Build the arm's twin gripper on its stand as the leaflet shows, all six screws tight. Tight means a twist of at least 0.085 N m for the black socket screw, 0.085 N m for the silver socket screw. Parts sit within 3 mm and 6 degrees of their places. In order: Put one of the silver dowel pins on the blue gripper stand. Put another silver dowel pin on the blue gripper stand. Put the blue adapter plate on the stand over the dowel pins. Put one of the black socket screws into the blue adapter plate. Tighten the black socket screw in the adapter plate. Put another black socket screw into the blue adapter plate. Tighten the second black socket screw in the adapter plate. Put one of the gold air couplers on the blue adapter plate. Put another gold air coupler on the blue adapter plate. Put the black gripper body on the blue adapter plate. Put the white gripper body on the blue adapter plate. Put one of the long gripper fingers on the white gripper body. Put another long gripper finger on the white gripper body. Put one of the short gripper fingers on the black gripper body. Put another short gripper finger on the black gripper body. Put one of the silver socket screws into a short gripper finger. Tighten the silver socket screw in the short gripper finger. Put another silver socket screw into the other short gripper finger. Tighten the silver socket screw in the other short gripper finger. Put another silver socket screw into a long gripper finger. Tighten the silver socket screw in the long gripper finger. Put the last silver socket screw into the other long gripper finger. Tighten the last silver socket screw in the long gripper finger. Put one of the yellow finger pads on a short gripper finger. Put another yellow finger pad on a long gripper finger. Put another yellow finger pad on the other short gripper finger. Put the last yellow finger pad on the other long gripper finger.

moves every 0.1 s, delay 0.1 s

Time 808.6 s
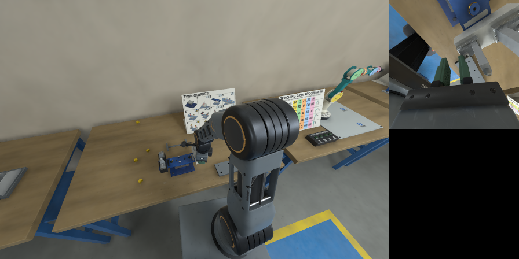C546 R511658344500600499511501599021e529543293 E490546

R478502505
R485502502
R495502499
R513500497
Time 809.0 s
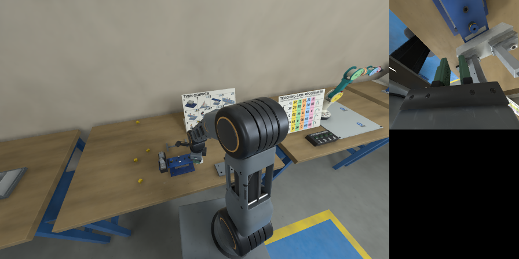C546 R504658344501600499511501599021e526544294 E490546

R526499497
R522499499
R507500503
R493500504
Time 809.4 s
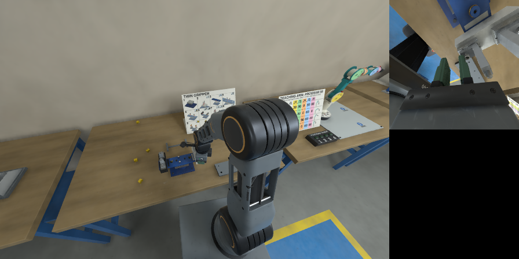C546 R511658343500600500511500599021e529543293 E490546

R485501505500500500500
R480501505
R480501505
R487501502
